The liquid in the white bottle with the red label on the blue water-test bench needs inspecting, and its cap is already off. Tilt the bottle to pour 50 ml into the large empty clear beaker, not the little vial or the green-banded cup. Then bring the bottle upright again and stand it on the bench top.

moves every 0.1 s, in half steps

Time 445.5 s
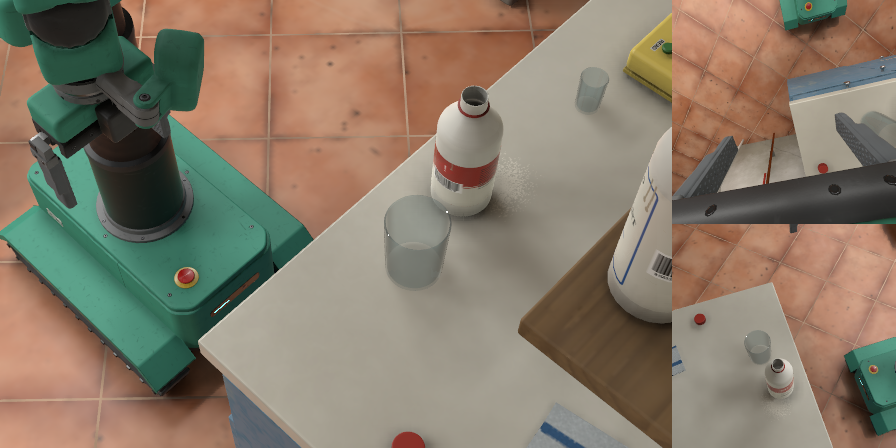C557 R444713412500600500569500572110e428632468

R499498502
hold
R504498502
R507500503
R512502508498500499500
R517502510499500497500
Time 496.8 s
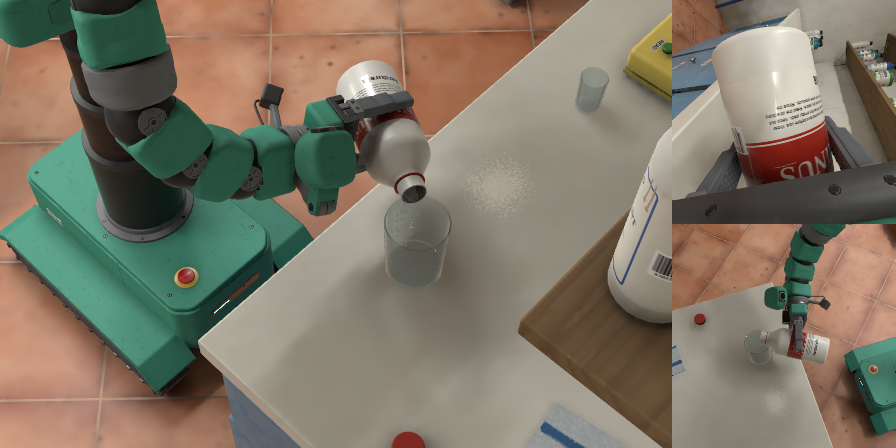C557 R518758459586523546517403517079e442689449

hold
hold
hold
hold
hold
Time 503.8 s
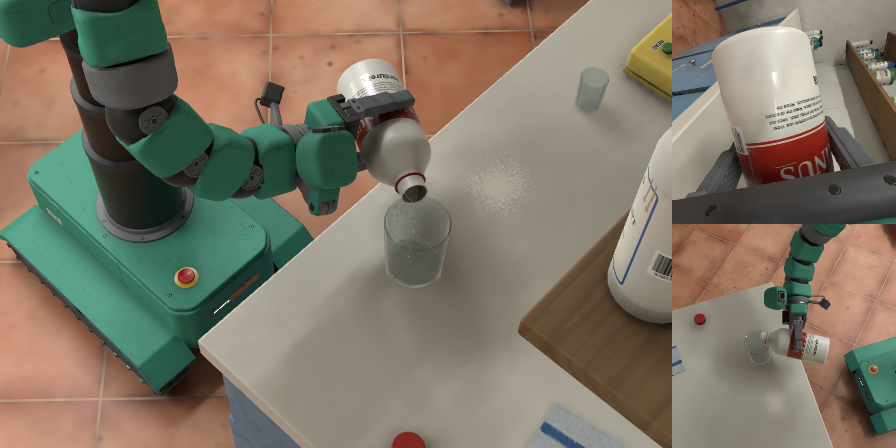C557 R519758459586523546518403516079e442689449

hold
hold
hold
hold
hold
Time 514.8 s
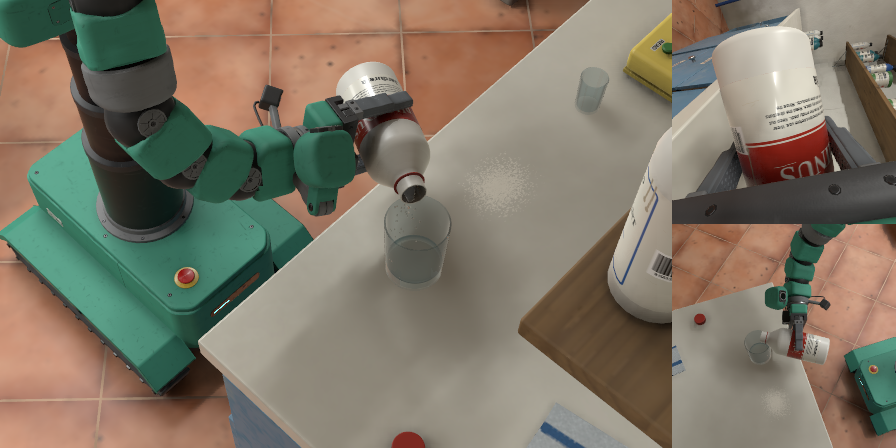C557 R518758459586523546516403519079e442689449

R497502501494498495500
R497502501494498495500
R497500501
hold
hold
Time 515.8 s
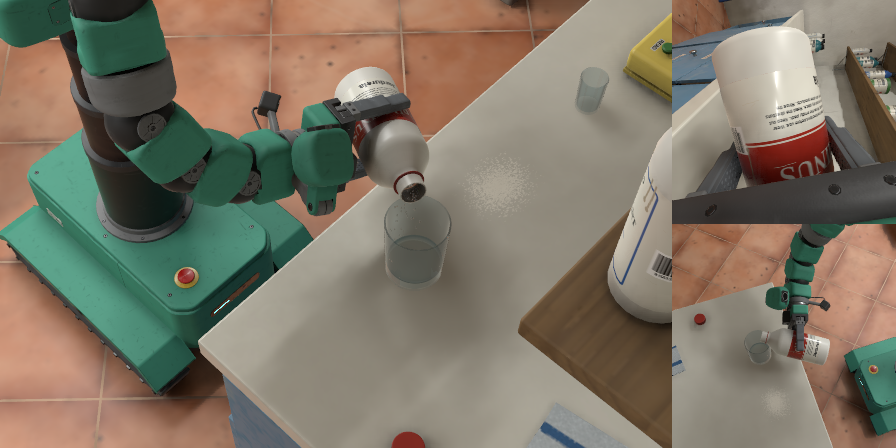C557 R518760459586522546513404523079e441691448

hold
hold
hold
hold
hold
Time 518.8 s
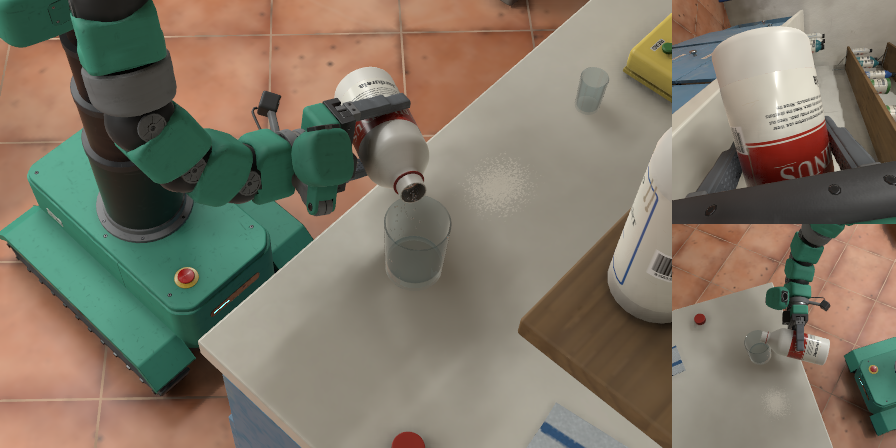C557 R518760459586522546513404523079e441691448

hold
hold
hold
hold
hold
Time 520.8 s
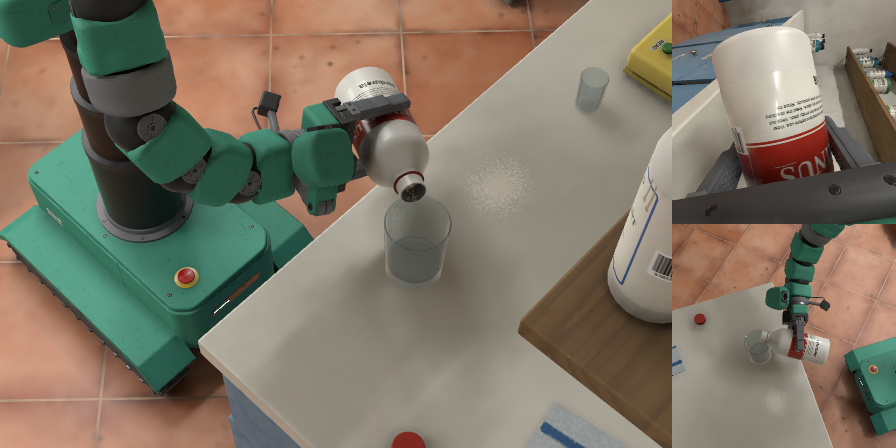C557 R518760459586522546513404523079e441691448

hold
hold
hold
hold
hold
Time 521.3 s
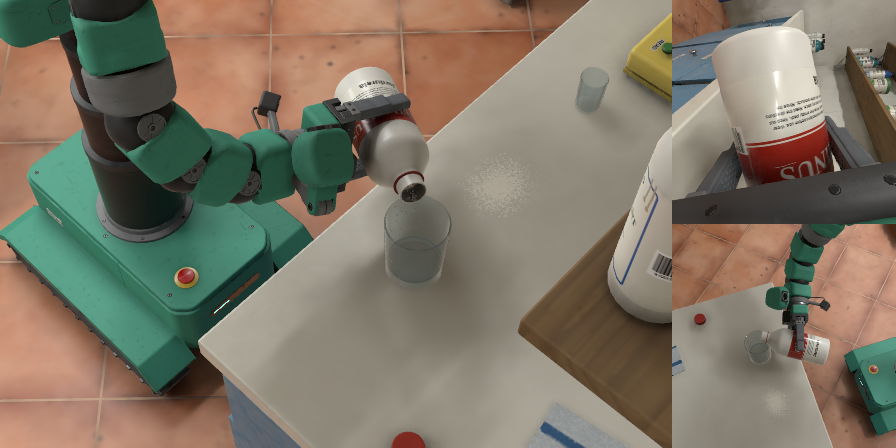C557 R518760459586522546513404523079e441691448

hold
hold
hold
hold
hold
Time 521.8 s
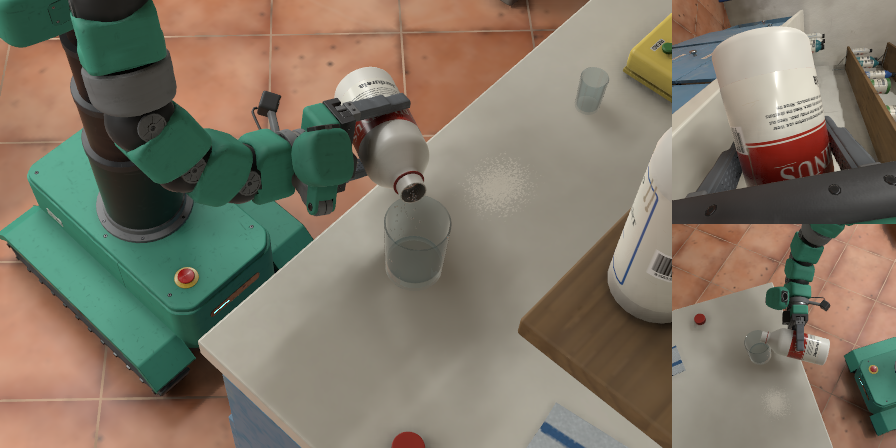C557 R518760459586522546513404523079e441691448

hold
hold
hold
hold
hold
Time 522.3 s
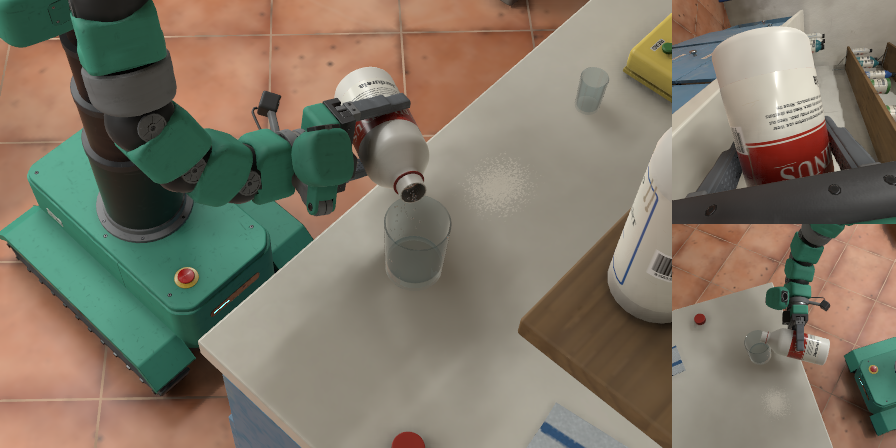C557 R518760459586522546513404523079e441691448

hold
hold
hold
hold
hold
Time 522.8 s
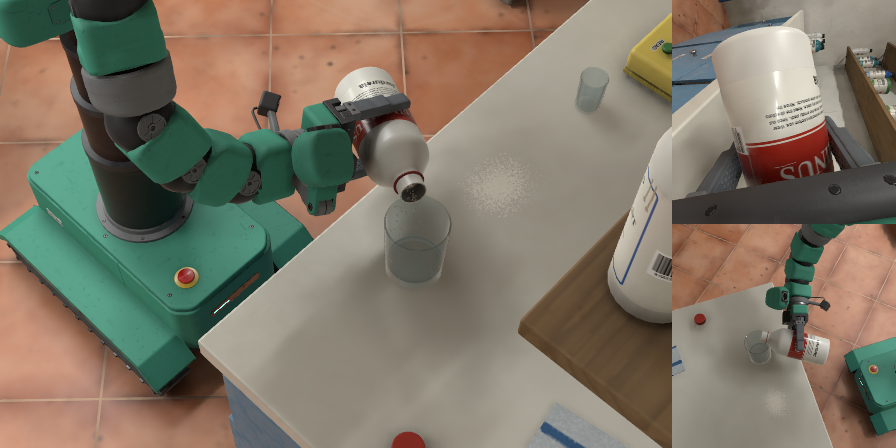C557 R518760459586522546513404523079e441691448

hold
hold
hold
hold
hold
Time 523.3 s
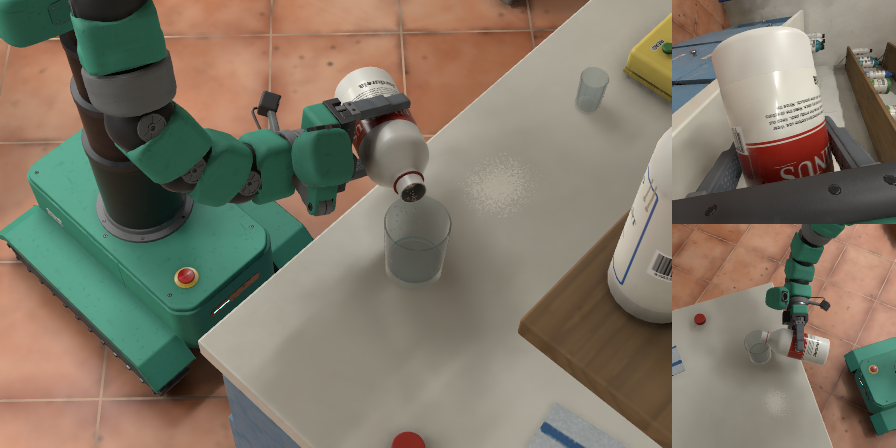C557 R518760459586522546513404523079e441691448

hold
hold
hold
hold
hold
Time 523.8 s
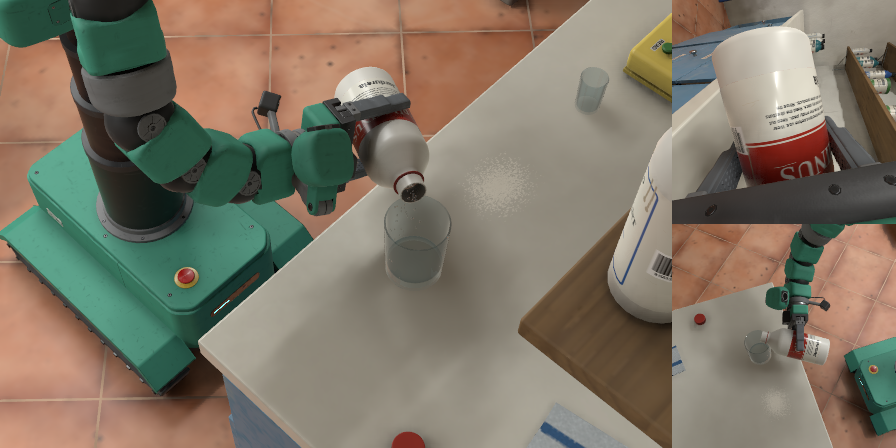C557 R518760459586522546513404523079e441691448

hold
R497496501498500499500
R497498501496498498500
R498498499495498498500
R498500499495498498500
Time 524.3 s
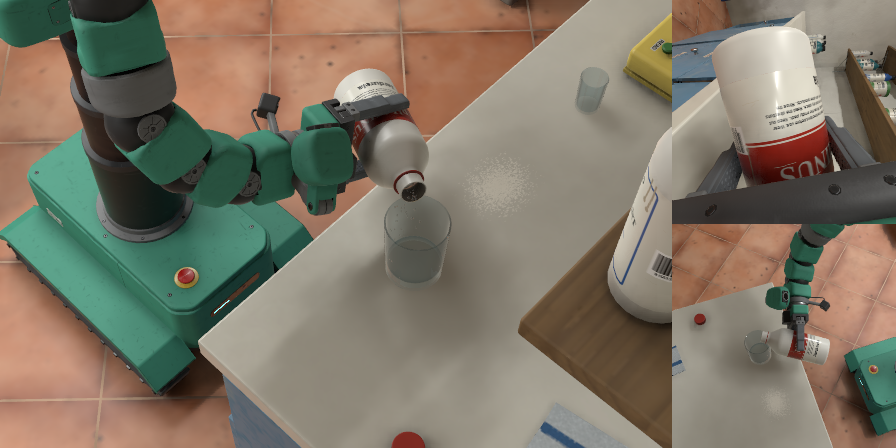C557 R518760459586523546511404526079e441691448

R497498501495498498500
R497500501494498495500
R497500501494498495500
R496500498493498497500
R496500498491498496500
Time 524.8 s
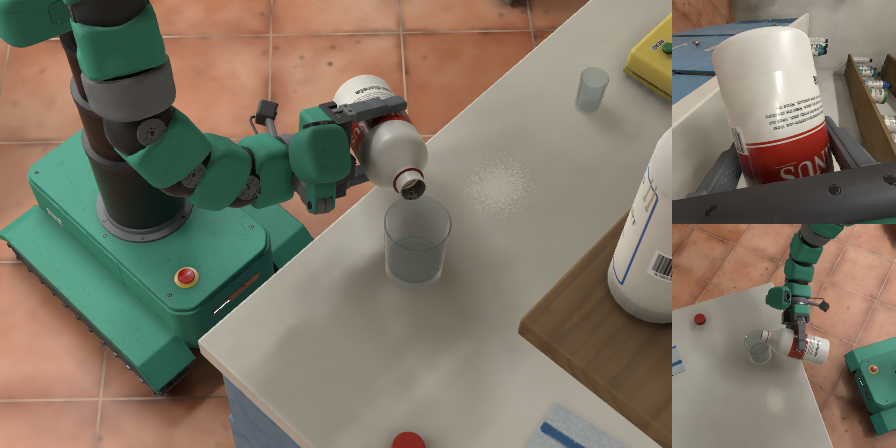C557 R517761458586523546508406533079e441692448

R498500499490498493500
R498500499490498493500
R498498499491498496500
R496498498489496495500
R497498497488496492500
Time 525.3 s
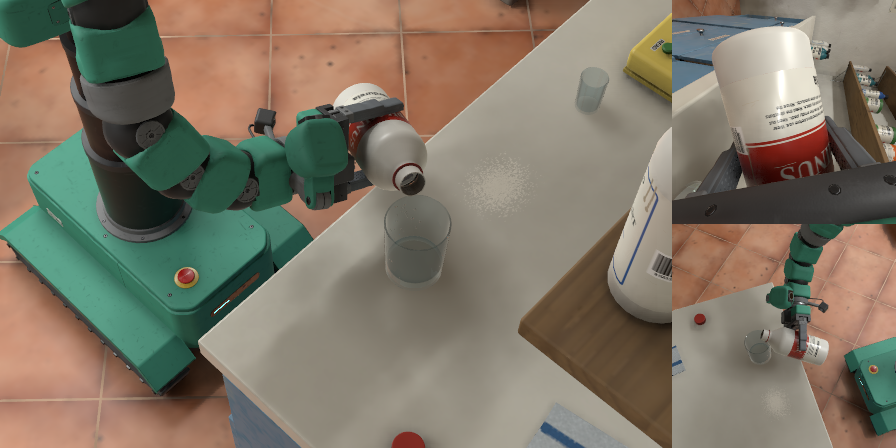C557 R517762458586523546502410543079e441693447

R498498495488496492500
R497498497488496492500
R497496497488498492500
R498496495486498492500
R498494495485496493500
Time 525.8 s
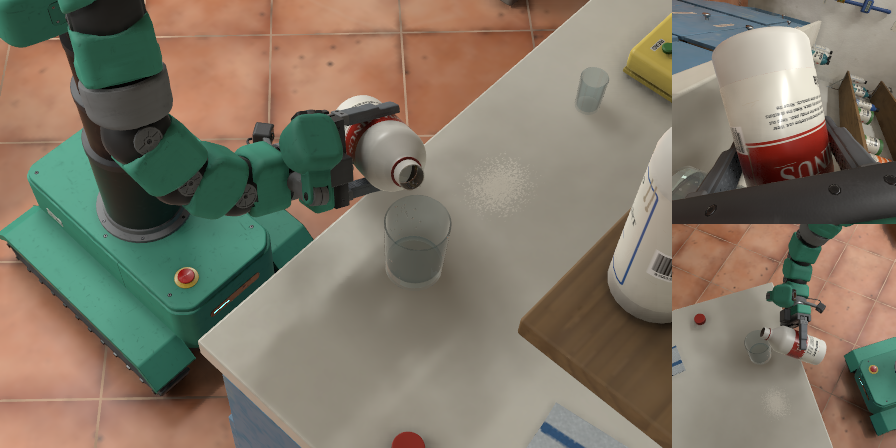C557 R517762456586522545493416554079e440694446

R498494495485496493500
R500492496486496492500
R501492494486496492500
R502492496486496492500
R502490501486496492500
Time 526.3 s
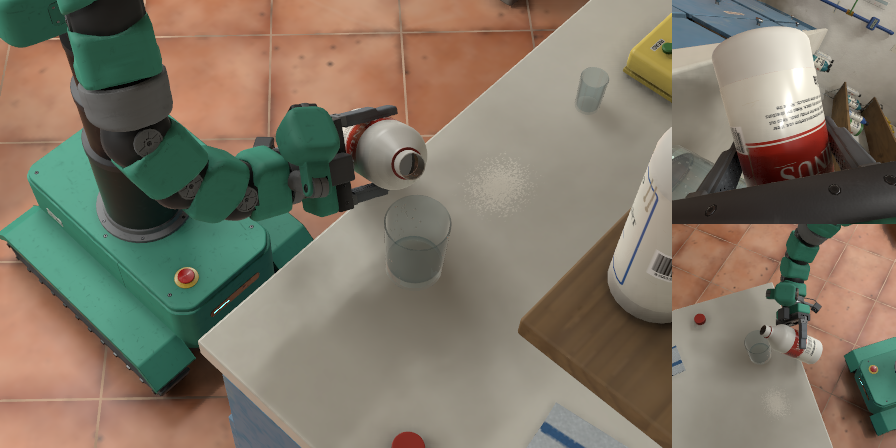C557 R517762455586523546485425565079e440693446

R504490506486498492500
R507488508484500491500
R509490509485500493500e499492506
R509492509485500493500
R510492507485502493500
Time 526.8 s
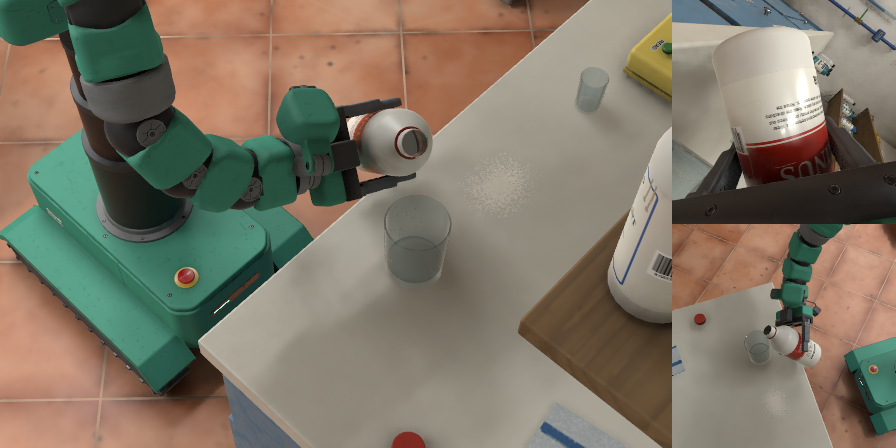C557 R520760456588523543479437575079e440692447

R509490504485504493500
R512488503485506493500
R514488504485506493500
R514490504487506494500
R512492503487508494500
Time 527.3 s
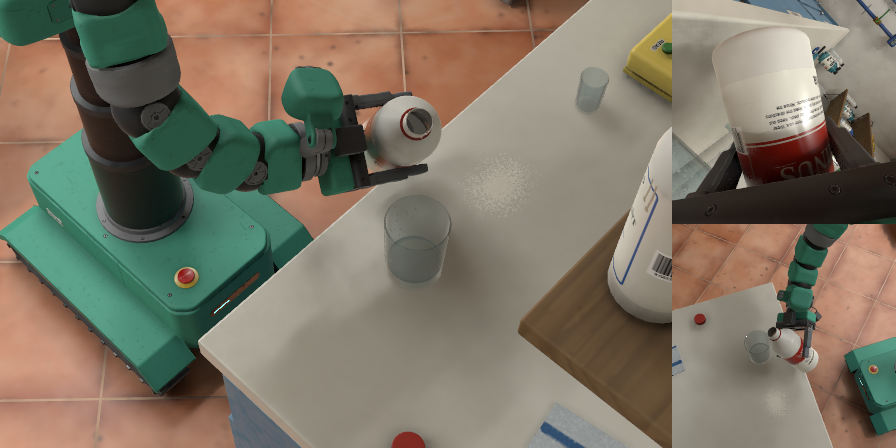C557 R523759457591523535480450584079e441689450

R514492502486508496500
R514490502486508496500
R514490502486510496500
R513494501488512497500
R514494502488512497500
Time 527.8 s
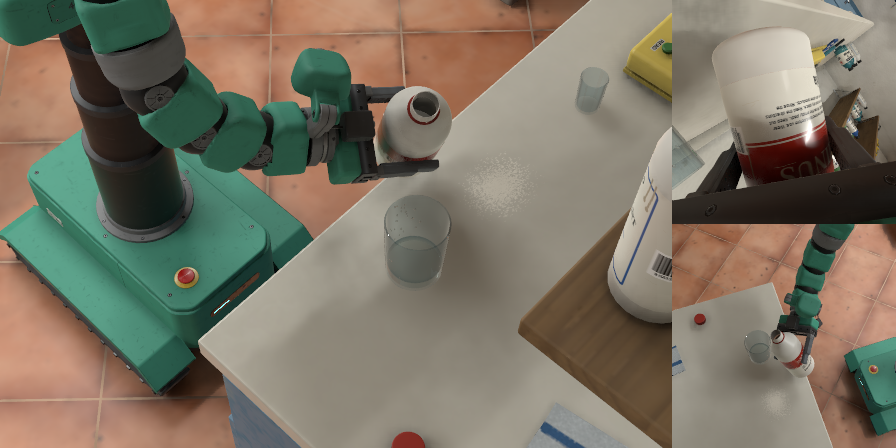C557 R527758457595523523487462592079e441688454

R515494500488510497500
R515494500488512497500
R514494498487512499500
R513492499487512499500
R513494499489512500500
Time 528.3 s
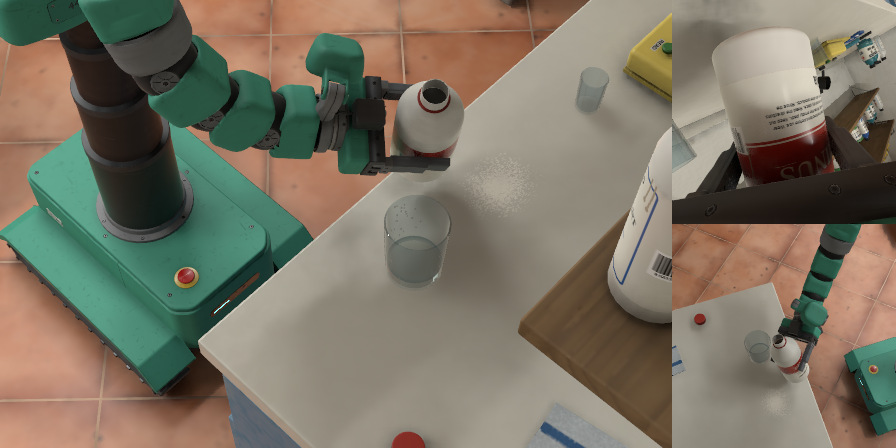C557 R532757457597523509497474597079e441688458

R512496497489514500500
R512494497489514500500
R513496499489512500500
R513500499491512500500
R512500497491514500500
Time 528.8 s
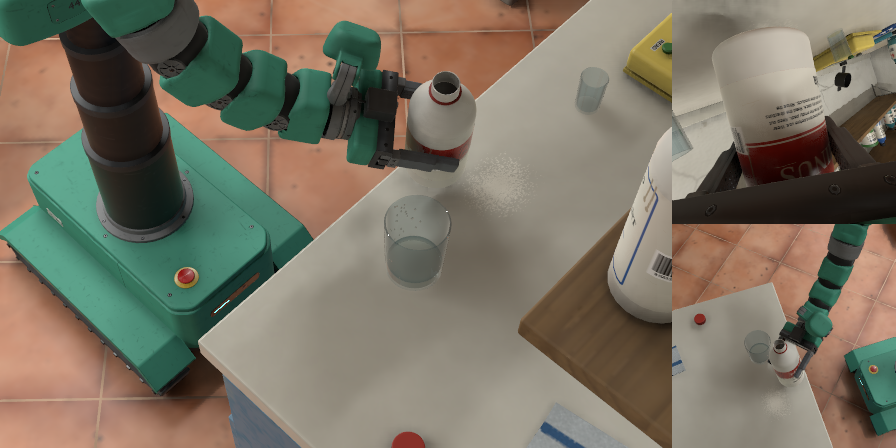C557 R536758456597523494510484598079e440691461

R512496499491512500500
R512498499491512500500
R512500499491512500500
R510502498493512501500e495524515
R508502497493510501500
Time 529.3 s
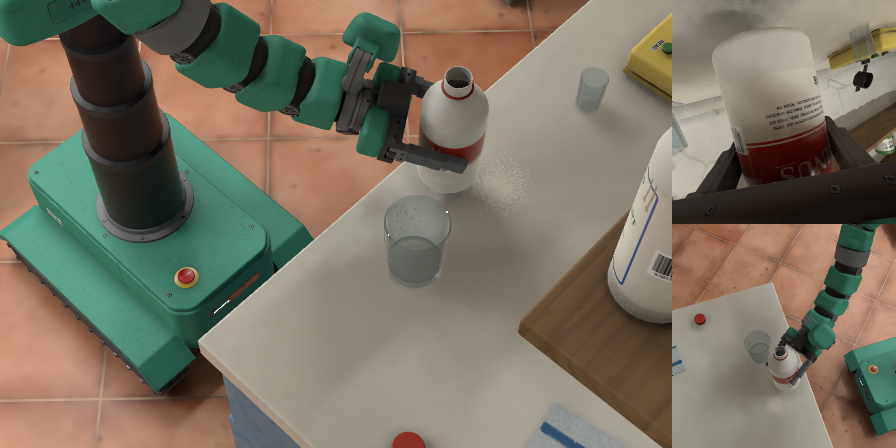C557 R539758455596523482520492598079e439696465

R509498495493510501500
R511500496493510501500
R510502498496508500500
R506504496496506500500
R505504498496504500500
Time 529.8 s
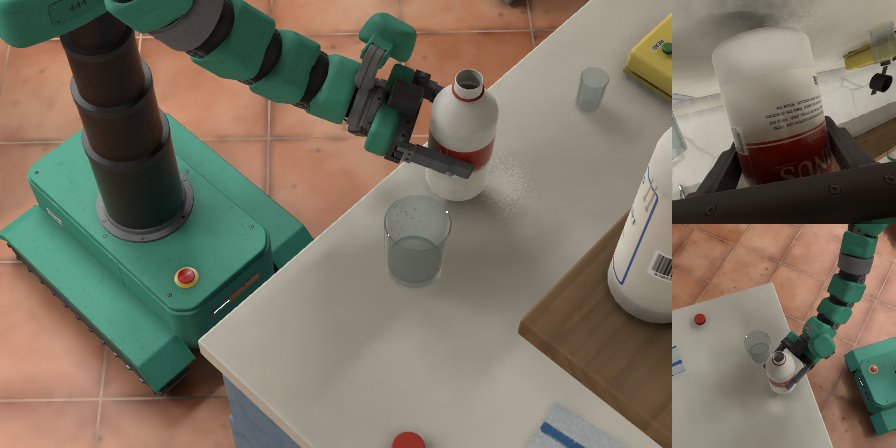C557 R542760453593523472529498596079e442699468

R505506498497504501500
R505508498
R503506499
R502506501
R500506500
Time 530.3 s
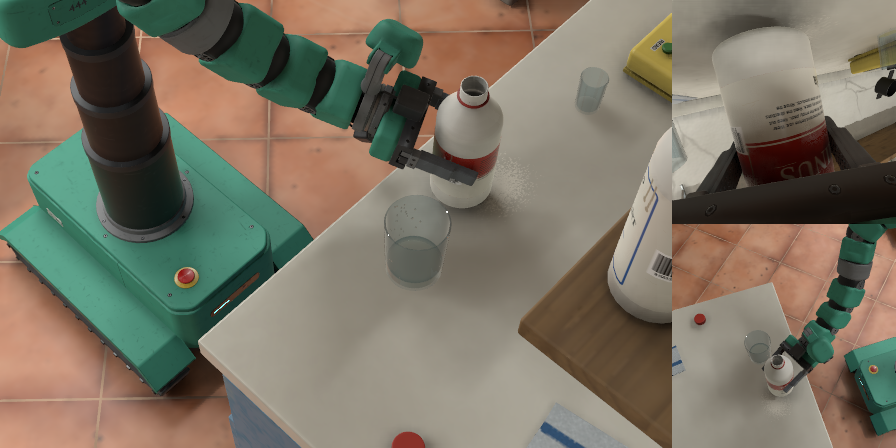C557 R544763453593523470531499595079e445701468

R500506500
R500502500
R501500503
R499500502
R499498502498500499500e520490496
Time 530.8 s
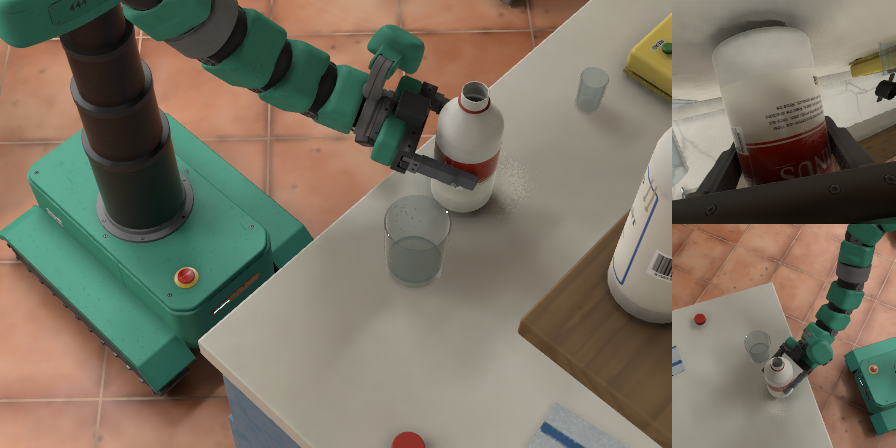C557 R544766453593523470531499595079e447702468

hold
hold
R498496499
hold
R499496502
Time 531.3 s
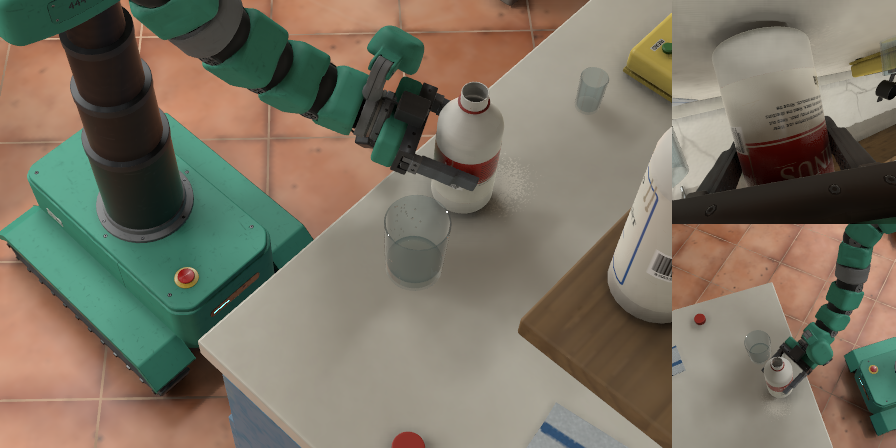C557 R544766453593522470531500595079e449701468

R498498504
R497500501
R498500499
R499500502
R498500504
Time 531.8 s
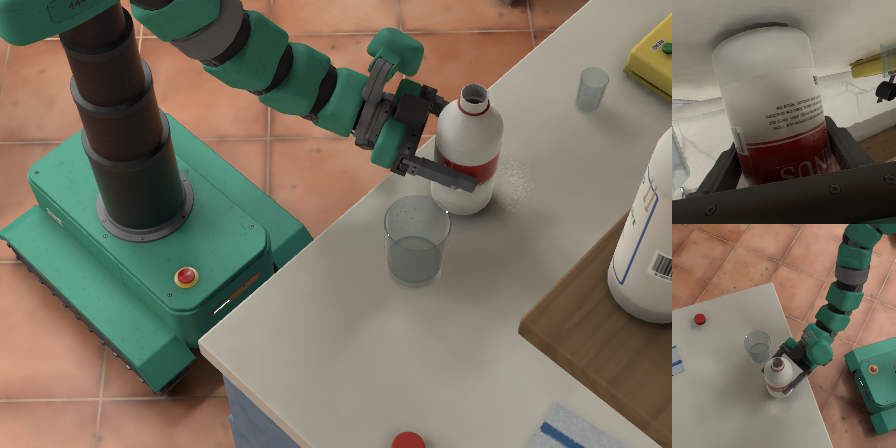C557 R544766453593522470531500595079e449701468

R497500501
hold
R497498501
hold
R499498502
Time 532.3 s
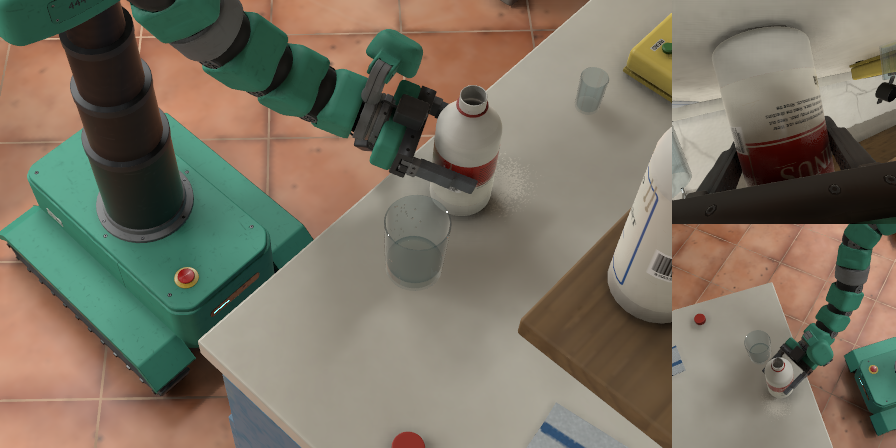C557 R544767453593522470531500595079e449702468

hold
hold
R499498502
hold
hold
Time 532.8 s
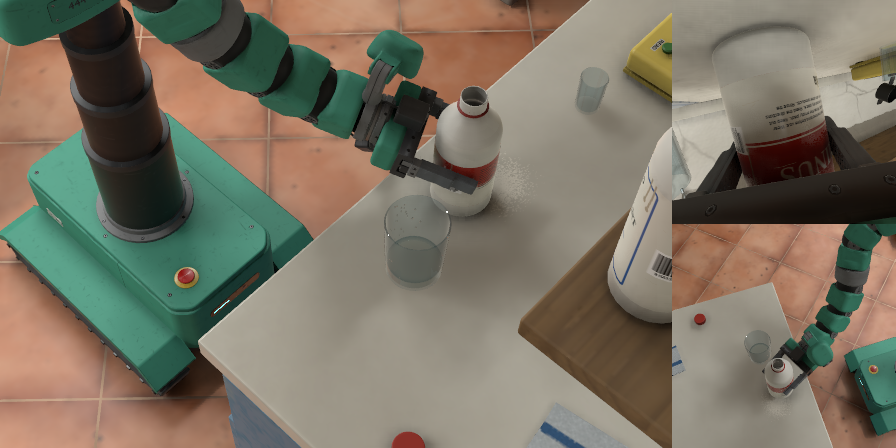C557 R544768453593522470531500595079e450702468

hold
hold
hold
hold
hold
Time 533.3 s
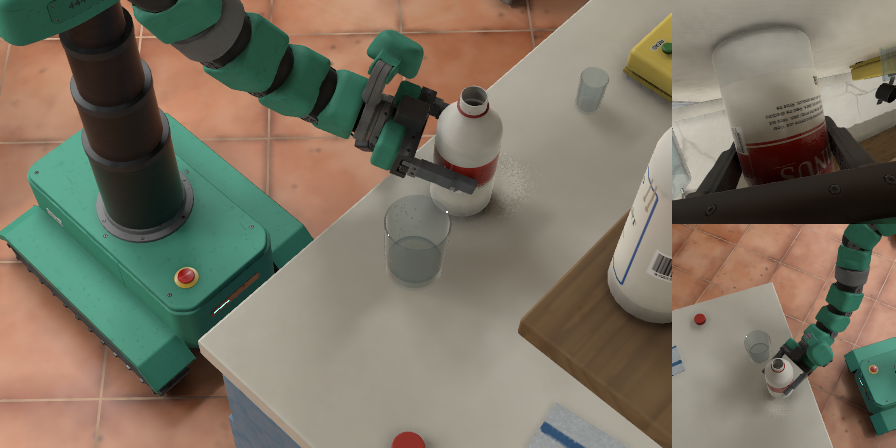C557 R544768453593522470531500595079e450702468

hold
R498496499500500500521
hold
hold
R499498502
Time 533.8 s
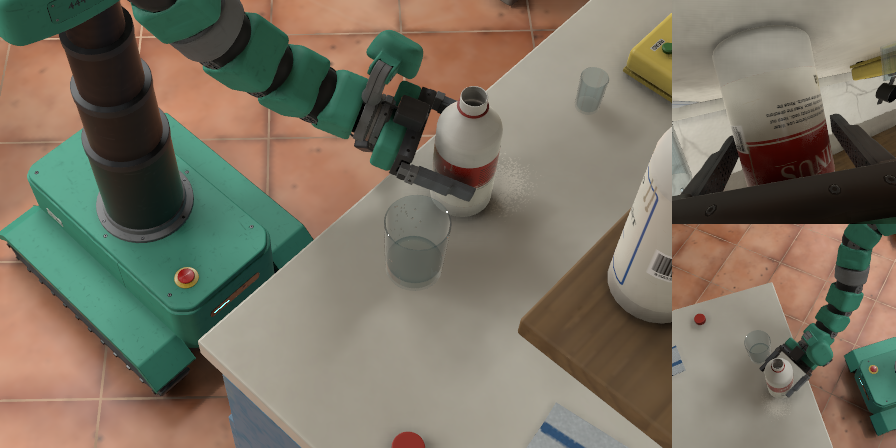C557 R544767453593523470531500595100e450702468

R499498502
R497498503
R492496503
R488494503
R484492506
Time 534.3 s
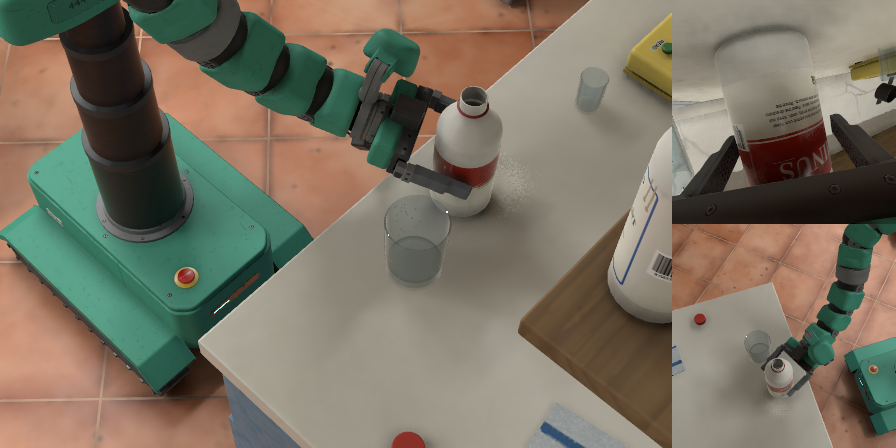C557 R543767453593523470531500595100e448702467

R480492506
R479492508
R474490508
R474488510
R473486507
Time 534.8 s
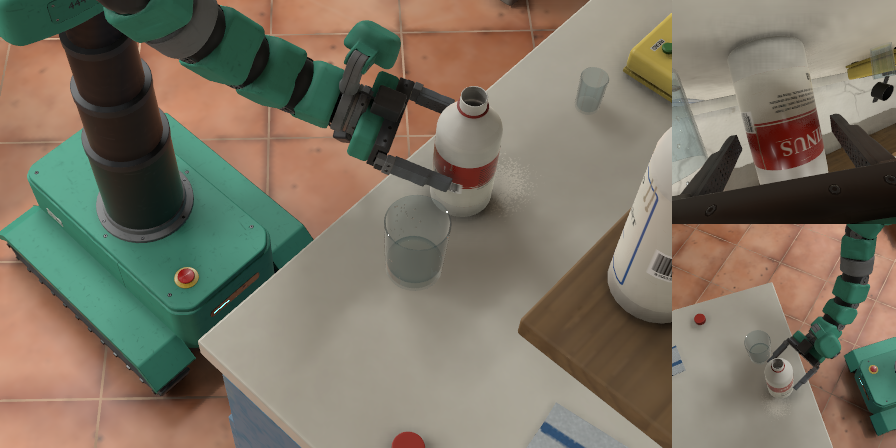C557 R536766455593523470531500595100e441701466

R471484506500500500500
R470482508
R469482510501500503500
R470482508503498508500
R469480506504498511500
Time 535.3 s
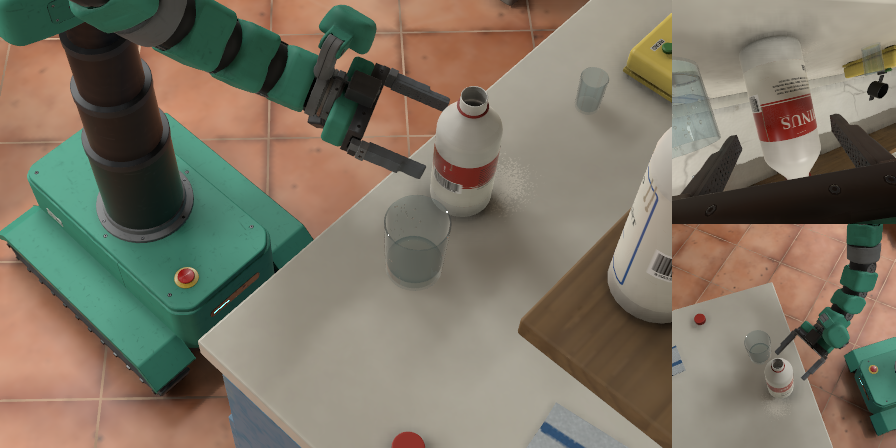C557 R528762457592526470531500595100e432697466

R471482506504500515500
R471480506507500519503
R468476507509498519500
R469476506508498521504
R471474502505500522500
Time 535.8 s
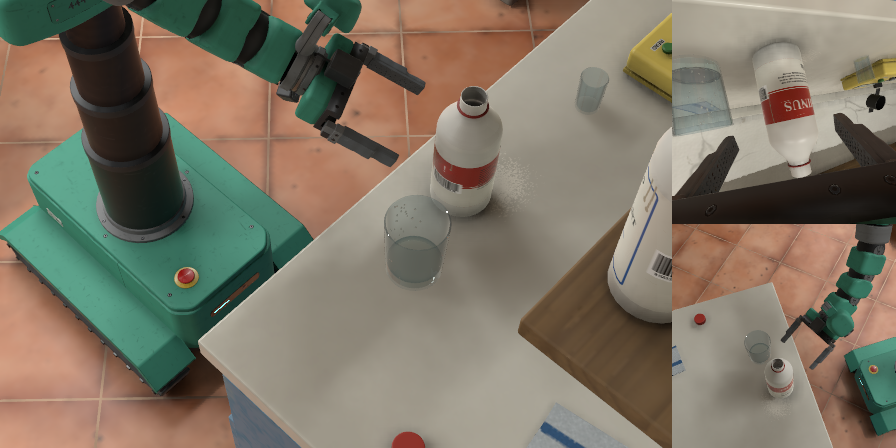C557 R520757459586542472531500595107e425682470

R470472499506500520503
R470470499506500520500
R472470498507500519500
R477466498506500516500
R475468497507500514500
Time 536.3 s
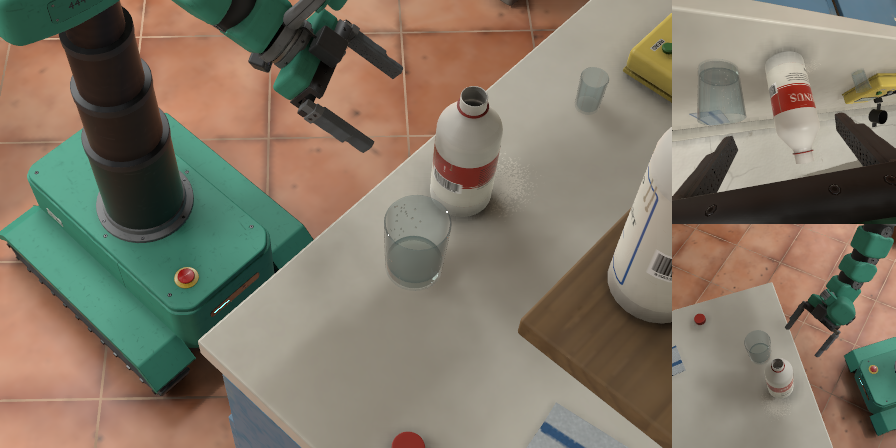C557 R512749459578558474532500595110e423664477

R479466497503498512500
R481468498502500510500
R483472499504500506500
R486474498503500503500
R486476496
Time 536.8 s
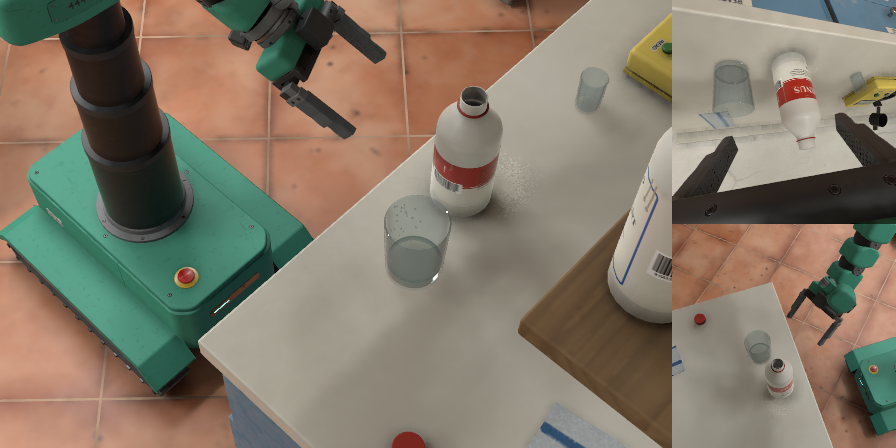C557 R507742458573564476531499595110e419655481

R490480498499500502500
R493486497
R498492499
R498496499
hold
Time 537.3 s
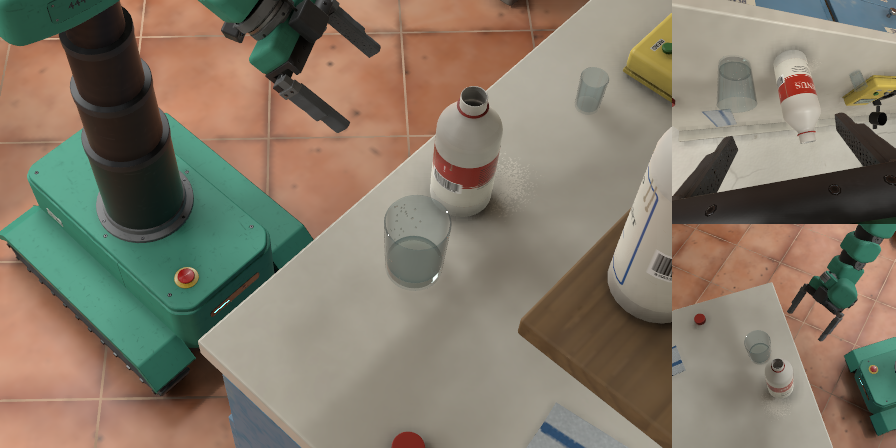C557 R505739458573564476531500595110e417653483

hold
hold
hold
hold
R500498500
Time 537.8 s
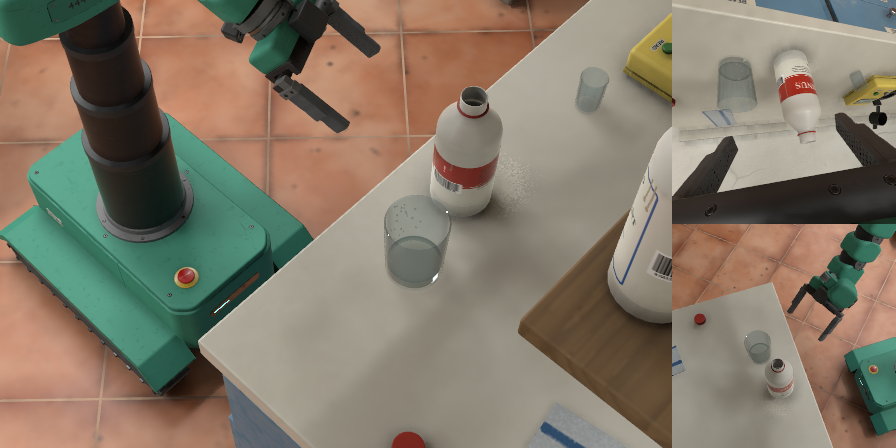C557 R505739458573564476531500595110e417653482

hold
hold
hold
hold
hold
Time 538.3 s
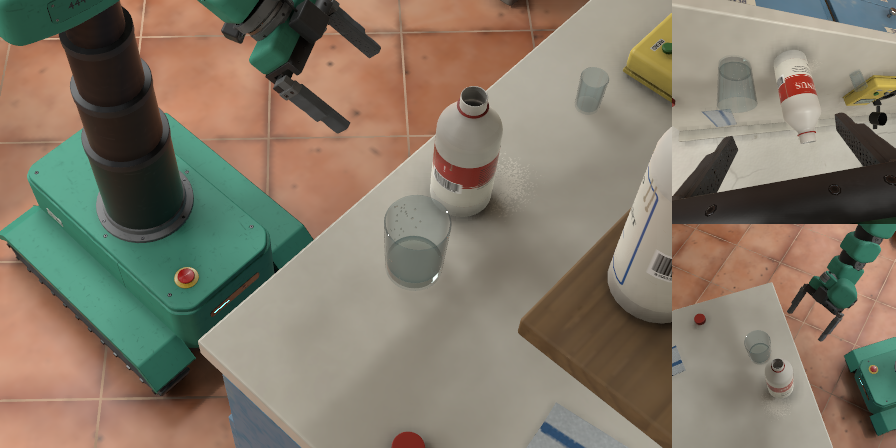C557 R505739458573564476531500595110e417653482

hold
hold
hold
hold
hold
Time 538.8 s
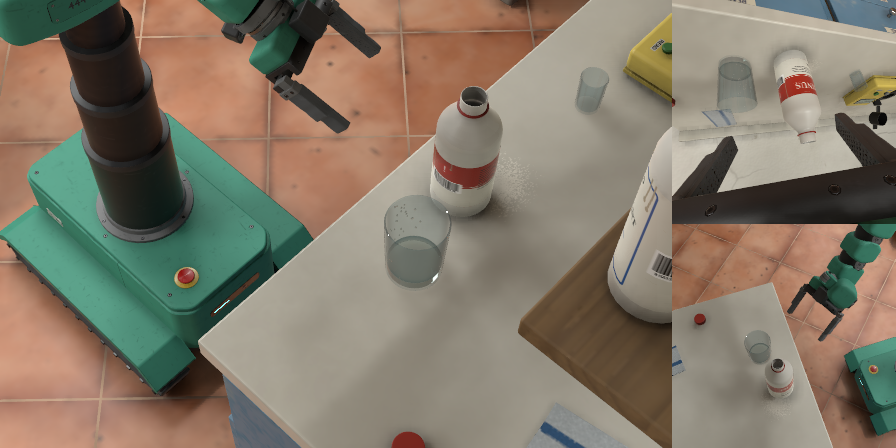C557 R505739458573564476531500595110e417653482

hold
hold
hold
hold
